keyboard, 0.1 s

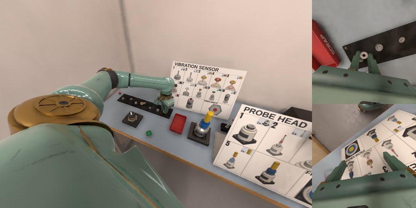R 516 296 80, 0 100 0, -71 0 71, 110. L 58 526 467, 0 100 0, -56 0 83, 23. Base. Head 48 45. Camera 546, 0 71 71, 100 0 0

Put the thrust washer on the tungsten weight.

L> r3 x3
